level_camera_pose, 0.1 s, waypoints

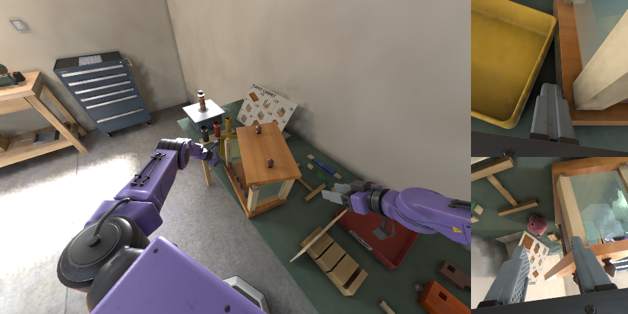R 330 469 279, -31 71 64, -90 0 -44, 50. L -55 720 631, 74 64 19, 25 0 -97, 0. Base. Camera 747, 0 73 68, 100 0 0
R583617320469571564410500456050 L486680408574564519525500403000 B500500500

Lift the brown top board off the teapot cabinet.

R583617320469571564410501456050 L486680403574564519525500403000
